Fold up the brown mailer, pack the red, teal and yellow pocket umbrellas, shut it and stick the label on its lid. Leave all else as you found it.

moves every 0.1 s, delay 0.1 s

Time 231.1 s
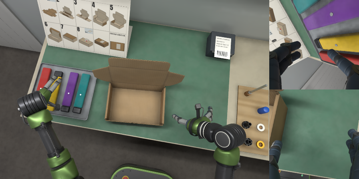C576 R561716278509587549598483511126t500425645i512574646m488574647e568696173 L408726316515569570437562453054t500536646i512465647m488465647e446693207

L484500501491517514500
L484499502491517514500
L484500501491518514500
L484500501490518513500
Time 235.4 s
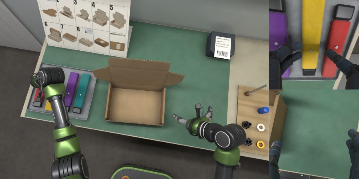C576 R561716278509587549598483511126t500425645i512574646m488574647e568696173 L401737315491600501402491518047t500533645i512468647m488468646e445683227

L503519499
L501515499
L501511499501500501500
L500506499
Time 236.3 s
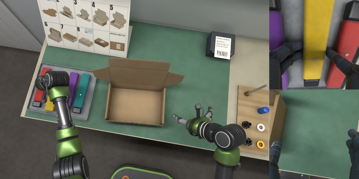C576 R561716278509587549598483511126t500425645i512574646m488574647e568696173 L402745315490599502402490518046t500532645i512469646m488469646e446684227

Lt500496500i500505500
Lt500496500m500505500
Lt500501500i500499500m500505500
L500500499t500497500i500503500m500502500
Lt500488497i500509498m500508498
Lt500479494i500515496m500513496
Lt500478493i500516496m500516496
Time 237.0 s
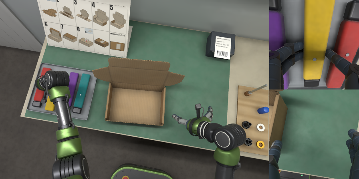C576 R561716278509587549598483511126t500425645i512574646m488574647e568696173 L402745315490600502402490518040t500529645i512472646m488473646e446684227

Li500517496m500516496
Li500517495
Lm500517495
hold
L501498499
L501496499
L501492500
L501488500
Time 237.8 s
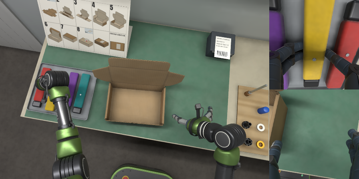C576 R561716278509587549598483511126t500425645i512574646m488574647e568696173 L402745315490600502402490518038t500528645i512473646m488473646e446684227

L502481499
L504474497500502500500
L513469493501507501500
L525470486502513502500
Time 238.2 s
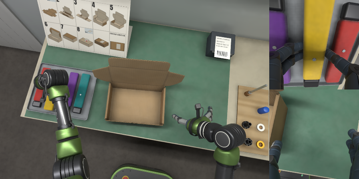C576 R561716278509587549598483511126t500425645i512574646m488574647e568696173 L403740315490600502402490518038t500528645i512473646m488473646e446684226

L536474480504518503500
L541477477504520503500
L541479477504521503500
L541480478504521503500
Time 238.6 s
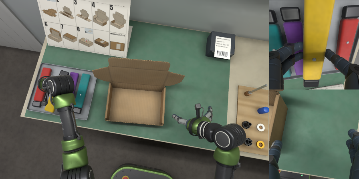C576 R561716278509587549598483511126t500425645i512574646m488574647e568696173 L413731310488599507407486535038t500528645i512473646m488473646e451690215

L541481478504522503500
L541482479504522503500
L540483480504522503500
L541485483504522503500
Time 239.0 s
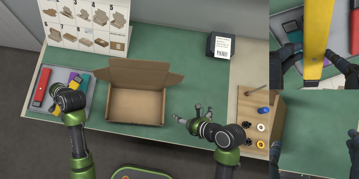C576 R561716278509587549598483511126t500425645i512574646m488574647e568696173 L426725303487598515419481556038t500528645i512473646m488473646e456695201

L541487485504521503500
L541489487504521503500
L541491488504521502500
L541493490504522502500
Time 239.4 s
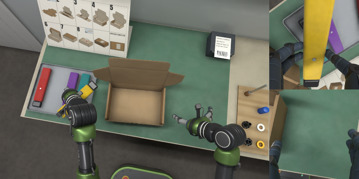C576 R561716278509587549598483511126t500425645i512574646m488574647e568696173 L440720298488597523437475573038t500528645i512473646m488473646e458697190

L541495492504522503500
L542496494504522503500
L544497496504522503500
L545498497504522502500
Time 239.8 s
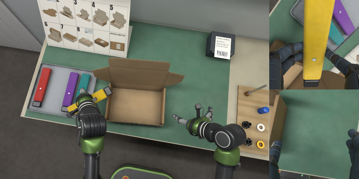C576 R561716278509587549598483511126t500425645i512574646m488574647e568696173 L454718295491595530458469585038t500528645i512473646m488473646e459698182

L545498499504522503500
L543499500504522503500
L544500502504521503500
L547502504504521502500
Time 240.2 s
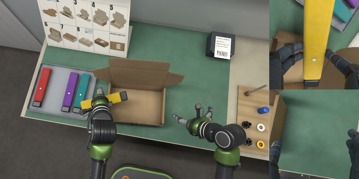C576 R561716278509587549598483511126t500425645i512574646m488574647e568696173 L469718295496593536482464592038t500528645i512473646m488473646e458698178

L550503505504519502500
L552502506503517501500
L551502506502512501500
L546501507501507500500
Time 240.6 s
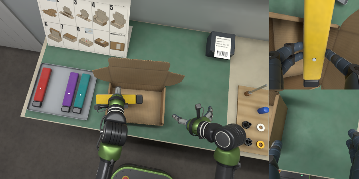C576 R561716278509587549598483511126t500425645i512574646m488574647e568696173 L486719296502592540504460592038t500528645i512473646m488473646e459698179

L539501506501503500500
L530500505
L521500502
hold
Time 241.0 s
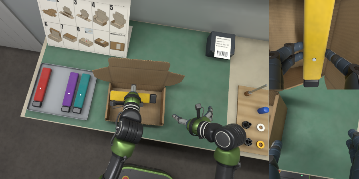C576 R561716278509587549598483511126t500425645i512574646m488574647e568696173 L500720299504591540510459591038t500528645i512473646m488473646e461698184

hold
hold
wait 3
L499499500
hold
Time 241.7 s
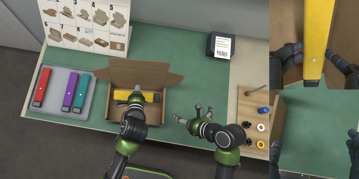C576 R561716278509587549598483511126t500425645i512574646m488574647e568696173 L503720299504591541510459591038t500528645i512473646m488473646e462698185

hold
hold
L500503499
L500508500501500500500
L500515502
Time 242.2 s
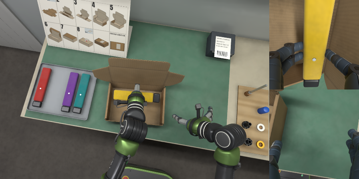C576 R561716278509587549598483511126t500425645i512574646m488574647e568696173 L502721299504591541510459591038t500528645i512473646m488473646e462698185

L500519503502500500500
L500524504502500500500
L500527505502500500500
L500530506502500499500
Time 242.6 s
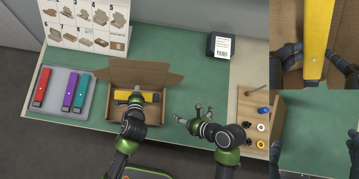C576 R561716278509587549598483511126t500425645i512574646m488574647e568696173 L502727301504591542510458590038t500528645i512473646m488473646e461698184

L500530506502500499500
L501527504502500499500
L501524503502500500500
L500519502
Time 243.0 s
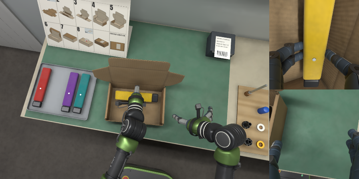C576 R561716278509587549598483511126t500425645i512574646m488574647e568696173 L503738303505590544510456589038t500528645i512473646m488473646e461698184

L500515501
L499508500501500500500
hold
hold
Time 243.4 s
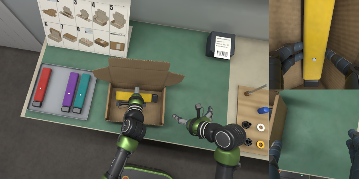C576 R561716278509587549598483511126t500425645i512574646m488574647e568696173 L503743304505589545510455589038t500528645i512473646m488473646e462698185

L500499499
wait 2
L500500500t500490497i500509498m500509498
L500500501t500501500i500501500m500501500
L500500501t500501500i500499500m500499500
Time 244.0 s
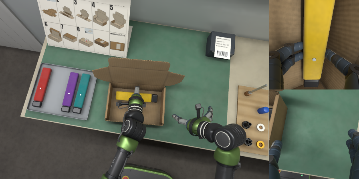C576 R561716278509587549598483511126t500425645i512574646m488574647e568696173 L503743304505589545510455589039t500529645i512472646m488473646e462698185

L500498500t500502500i500497500m500497500
L500494498
L499488496t500501500
L497479493499500500500i500499500m500499500
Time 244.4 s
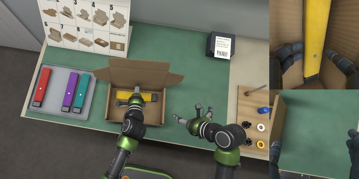C576 R561716278509587549598483511126t500425645i512574646m488574647e568696173 L503742304505589545510455589044t500531645i512470646m488470646e462698185

L496473491498500500500t500501500i500499500m500499500
L494466488497500500500i500499500m500499500
L493463486496500501500i500499500m500499500
L493463486495500501500t500501501m500499500
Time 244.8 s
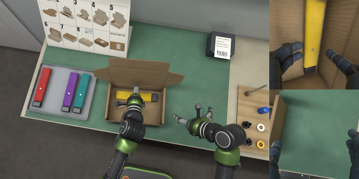C576 R561716278509587549598483511126t500425645i512574646m488574647e568696173 L501733301505590543510457590046t500532645i512469646m488469646e461698183

L494465487495500501500
L495471490496500500500
L496477493497500500500
L497486496
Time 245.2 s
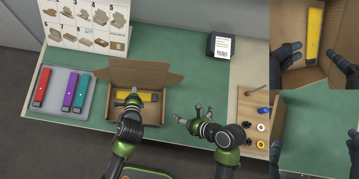C576 R561716278509587549598483511126t500425645i512574646m488574647e568696173 L499722297504592539510461592048t500533646i512468646m488468646e461698183

hold
hold
hold
L493498499499497500500
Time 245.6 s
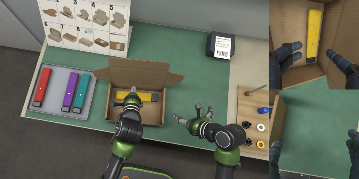C576 R561716278509587549598483511126t500425645i512574646m488574647e568696173 L499720296504593538510462592048t500533646i512468646m488468646e461698183

L486497500499494499500
L476496501499490499500
L469496502498486498500
L461495501497483498500
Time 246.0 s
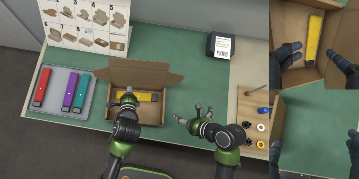C576 R561716278509587549598483511126t500425645i512574646m488574647e568696173 L493719297502593537503463593048t500533646i512468646m488468646e461698183

L455494501497480498500
L453495502497479498500
L452496503497478498500
L452498504497478498500
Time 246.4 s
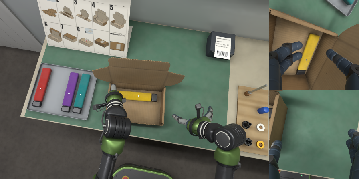C576 R561716278509587549598483511126t500425645i512574646m488574647e568696173 L479717298497594533481467592048t500533646i512468646m488468646e460698184

L451500504497478498500
L451501504497478498500
L452502504497478498500
L452503505497478498500
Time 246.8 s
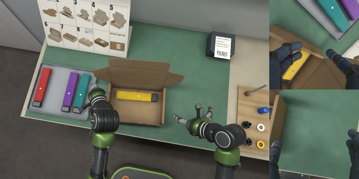C576 R561716278509587549598483511126t500425645i512574646m488574647e568696173 L462718300492596528457471586048t500533646i512468646m488468646e460698188

L453503507496478498500
L453502508496478498500
L453503509496479498500
L451505509497479498500
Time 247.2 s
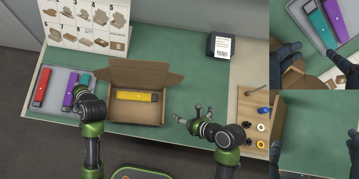C576 R561716278509587549598483511126t500425645i512574646m488574647e568696173 L446719302489597521436477573048t500533646i512468646m488468646e460697195

L451507508497479498500
L450508509497478499500
L451510509497478499500
L452511510497478498500
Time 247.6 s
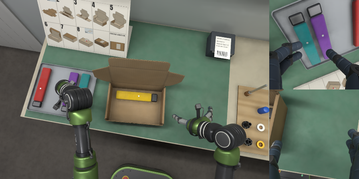C576 R561716278509587549598483511126t500425645i512574646m488574647e568696173 L429722306487598514419481555048t500533646i512468646m488468646e457695204

L452512511497478498500
L449513513497479498500
L447515514497480498500
L446516515497482498500
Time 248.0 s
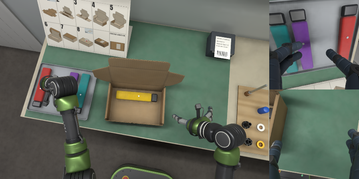C576 R561716278509587549598483511126t500425645i512574646m488574647e568696173 L413726310487599507407485534048t500533646i512468646m488468646e452690215

L448517516498485499500
L452516515499490500500
L457515514
L465513511
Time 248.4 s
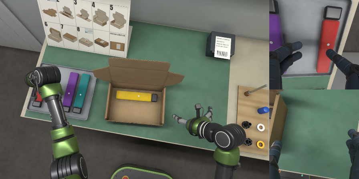C576 R561716278509587549598483511126t500425645i512574646m488574647e568696173 L395733316488599502403488519048t500533646i512468646m488468646e445683227

L474511508
L484506504
hold
hold
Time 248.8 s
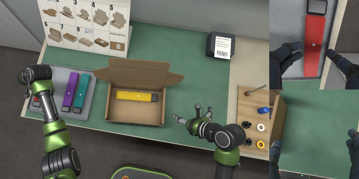C576 R561716278509587549598483511126t500425645i512574646m488574647e568696172 L386737319488599502402488518048t500533646i512468646m488468646e439678233

hold
hold
hold
L501499499
L502499499
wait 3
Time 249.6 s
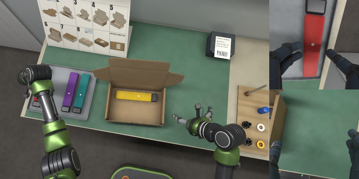C576 R561716278509587549598483511126t500425645i512574646m488574647e568696173 L386737319487599502402487518048t500533646i512468646m488468646e439678233

L502502499
L502505499
L502508498
L502510498
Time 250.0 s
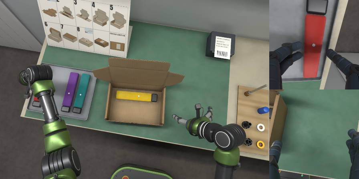C576 R561716278509587549598483511126t500425645i512574646m488574647e568696173 L387738319487599502402487518048t500533646i512468646m488468646e439678233

L502512499
L502513499
L502512499
L502510499
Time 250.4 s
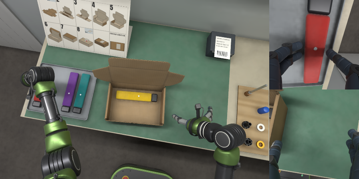C576 R561716278509587549598483511126t500425645i512574646m488574647e568696173 L387742319487599502402487518048t500533646i512468646m488468646e439678233

hold
hold
L501500499
hold
hold
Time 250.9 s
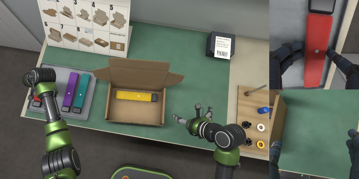C576 R561716278509587549598483511126t500425645i512574646m488574647e568696173 L387744319487599502402487518048t500534646i512468646m488468646e439678233

Li500504500m500504500
L500500500i500505500m500505500
hold
Li500505500m500505500
Li500505500m500504500
Lm500504500
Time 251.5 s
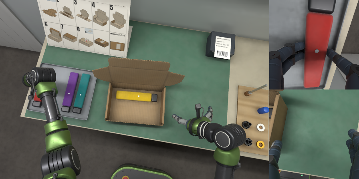C576 R561716278509587549598483511126t500425645i512574646m488574647e568696173 L387745319488599502402487518043t500534646i512474647m488474646e439678234

Lt500495499i500502500m500502500
Lt500486497i500508498m500508498
Lt500478494i500514496m500514496
Lt500478493i500516495m500516495
Lt500478493i500518494m500518494
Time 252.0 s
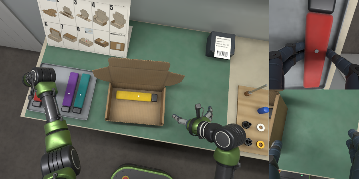C576 R561716278509587549598483511126t500425645i512574646m488574647e568696173 L387745319488599502402487518039t500531645i512475647m488475646e439677234

hold
L501498499
L501495499
L501491499
L501487499
L503480498500501500500
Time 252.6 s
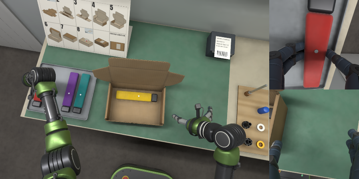C576 R561716278509587549598483511126t500425645i512574646m488574647e568697173 L387744319488599502402487518038t500530645i512475646m488475646e439678234

L507472497501502500500
L516469492501507501500
L528471485502512502500
L538476478503517502500
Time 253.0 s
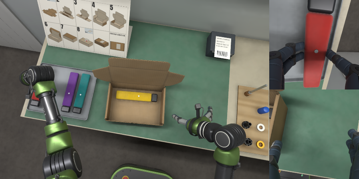C576 R561716278509587549598483511126t500425645i512574646m488574647e568696172 L389736319487599503403487521038t500530645i512475646m488475646e441680231

L544477474504520502500
L546478474504521503500
L547480476503521503500
L548482478503522503500
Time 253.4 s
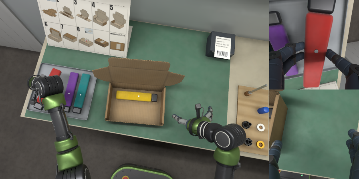C576 R561716278509587549598483511126t500425645i512574646m488574647e568696173 L402729311486598510410483540038t500530645i512475646m488475646e448690216

L549483479503522503500
L550484479504522503500
L551485480504522502500
L551488480504522502500
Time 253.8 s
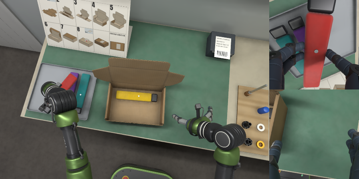C576 R561716278509587549598483511126t500425645i512574646m488574647e568696173 L419723304485597518424478561038t500530645i512475646m488475646e455695201

L551490482504522502500
L550493484504522503500
L550494486504523503500
L550495487504523503500
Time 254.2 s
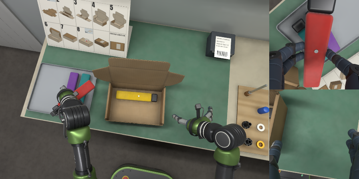C576 R561716278509587549598483511126t500425645i512574646m488574647e568696173 L436720298488596526442472577038t500530645i512475646m488475646e458698188

L552496488504523502500
L553497490504522502500
L552499492504522502500
L552499494504523502500
